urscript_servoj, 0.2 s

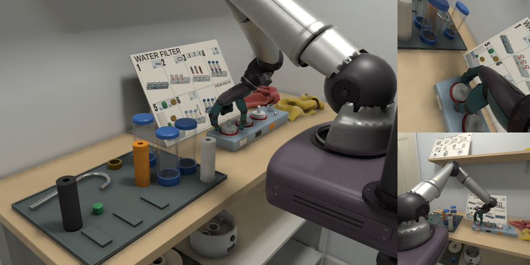R joints 6 59 -49 99 -91 -75 43, 483 -209 60, 0 0 -100, 75 66 0, 59, tips 14 9 124, 25 83 125, 6 83 126, -10 43 56, -22 42 51. Torso joints 755. Base. Camera -124 648 484, 60 -70 -39, -76 -65 0
servoj([0.0984, 1.0302, -0.8510, 1.7216, -1.5859, -1.3046, 0.7524])
rq_move(98)
set_thumb([0.014, 0.009, 0.124])
set_index([0.025, 0.083, 0.125])
set_middle([0.006, 0.083, 0.126])
set_ring([-0.010, 0.043, 0.056])
set_little([-0.022, 0.042, 0.051])
set_torso([0.755])
set_base([0.000, 0.000, 0.0000])

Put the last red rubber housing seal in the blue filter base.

servoj([0.0258, 0.9345, -0.8947, 1.7483, -1.6773, -1.3401, 0.7829])
rq_move(72)
set_thumb([0.015, 0.005, 0.124])
set_index([0.024, 0.088, 0.125])
set_middle([0.006, 0.089, 0.126])
set_ring([-0.010, 0.040, 0.060])
set_little([-0.022, 0.041, 0.054])
